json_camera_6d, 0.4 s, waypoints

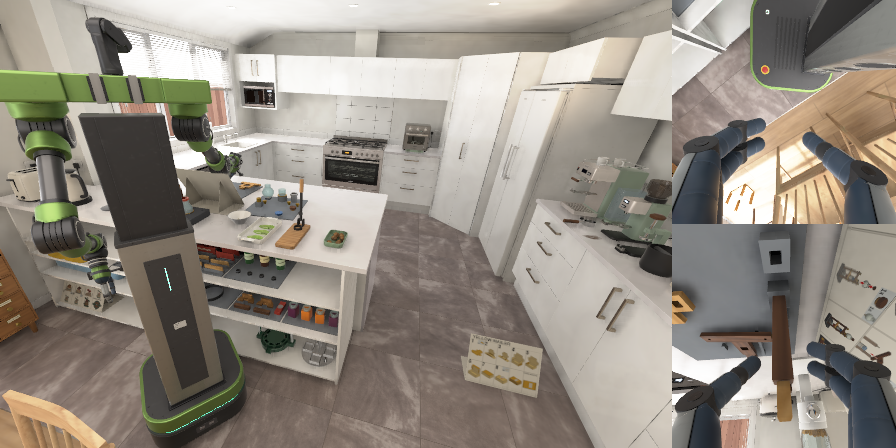R -792 -327 2037, -61 63 48, -27 41 -87, 50, tips 0 -34 145, 12 33 146, -12 33 146. L -969 308 1200, -4 90 43, 57 38 -73, 40, tips 0 29 145, 12 -28 146, -12 -28 146. Base. Camera 1675, 4 -90 -44
{"right": {"position": [-0.792, -0.327, 2.037], "rotation": [0.743, 0.664, 0.084, -0.268, 0.410, -0.872], "gripper": 0.050, "thumb": [0.000, -0.034, 0.145], "index": [0.012, 0.033, 0.146], "middle": [-0.012, 0.033, 0.146]}, "left": {"position": [-0.969, 0.308, 1.200], "rotation": [0.817, -0.216, 0.534, 0.575, 0.377, -0.726], "gripper": 0.040, "thumb": [0.000, 0.029, 0.145], "index": [0.012, -0.028, 0.146], "middle": [-0.012, -0.028, 0.146]}, "base": [0.000, 0.000, 0.000]}

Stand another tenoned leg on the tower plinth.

{"right": {"position": [-0.792, -0.322, 2.039], "rotation": [0.744, 0.663, 0.082, -0.270, 0.410, -0.871], "gripper": 0.042, "thumb": [0.000, -0.030, 0.145], "index": [0.012, 0.028, 0.146], "middle": [-0.012, 0.028, 0.146]}, "left": {"position": [-0.970, 0.308, 1.200], "rotation": [0.821, -0.212, 0.529, 0.568, 0.382, -0.729], "gripper": 0.039, "thumb": [0.000, 0.029, 0.145], "index": [0.012, -0.028, 0.146], "middle": [-0.012, -0.028, 0.146]}, "base": [0.001, 0.000, 0.000]}
